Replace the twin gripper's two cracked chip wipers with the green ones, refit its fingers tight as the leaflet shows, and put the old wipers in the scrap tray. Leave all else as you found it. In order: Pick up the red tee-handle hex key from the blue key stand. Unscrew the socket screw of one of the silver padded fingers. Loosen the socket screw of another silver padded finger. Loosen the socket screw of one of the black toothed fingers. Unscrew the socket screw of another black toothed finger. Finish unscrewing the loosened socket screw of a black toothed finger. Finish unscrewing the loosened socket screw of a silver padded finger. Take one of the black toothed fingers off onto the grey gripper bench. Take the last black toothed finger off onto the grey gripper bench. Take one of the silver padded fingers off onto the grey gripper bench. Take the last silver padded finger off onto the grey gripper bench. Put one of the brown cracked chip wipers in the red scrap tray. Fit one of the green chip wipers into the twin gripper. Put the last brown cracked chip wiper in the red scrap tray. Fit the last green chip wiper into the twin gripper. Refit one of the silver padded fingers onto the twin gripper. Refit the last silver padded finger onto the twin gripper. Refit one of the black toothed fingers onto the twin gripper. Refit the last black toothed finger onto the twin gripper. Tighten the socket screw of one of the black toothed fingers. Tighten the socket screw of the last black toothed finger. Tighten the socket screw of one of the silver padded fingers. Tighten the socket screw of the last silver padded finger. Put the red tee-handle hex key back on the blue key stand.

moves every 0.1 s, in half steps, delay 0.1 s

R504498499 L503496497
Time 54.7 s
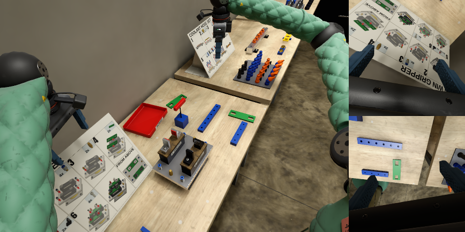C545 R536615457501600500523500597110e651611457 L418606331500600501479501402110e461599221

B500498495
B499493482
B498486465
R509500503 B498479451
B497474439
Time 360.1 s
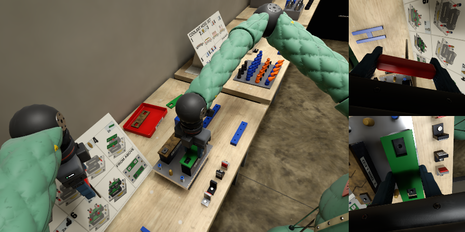C545 R499658353499600499583500444043e581583448 L426623312501600500446500584083e472573194

R496500500
R496502498
R498504499
R500510500
R500520500
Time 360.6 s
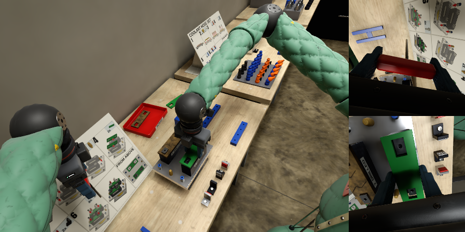C545 R498658353499600498583500444043e580583448 L426623312501600500446500584083e472573194

R500524500
hold
hold
L504494500
hold
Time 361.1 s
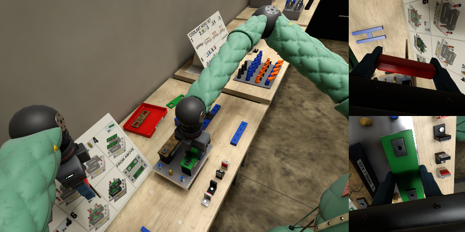C545 R499661353500600499583500444043e579584447 L426624312501600500446500584083e472573194

R499500497499500502521
hold
hold
R502496501
R503480504
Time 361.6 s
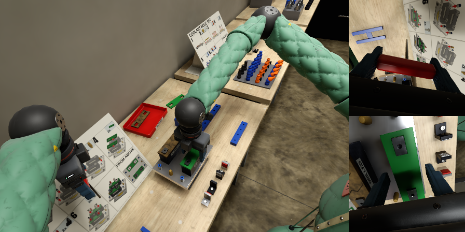C545 R498661353499600499583500444064e579584447 L425624312501600500446500584083e472573194

R500458504e504488497
R482444516e501484494
R450446536e491494491
R425464551e480510491
R415482555e470520488
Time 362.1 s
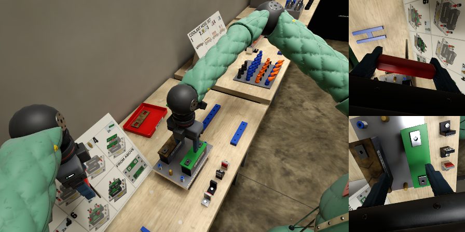C545 R491651358499600499583500444064e580581447 L426623312500600500446500584083e472573194

R430500546e469524490
R461518532
R485522517
hold
R502500501
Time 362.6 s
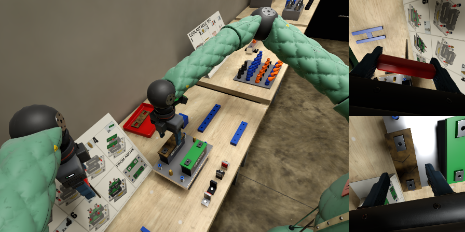C545 R478654367499600499583500444064e577585446 L426623312501600500446500584083e472573194

hold
hold
R503512504
R505528504
R505536504
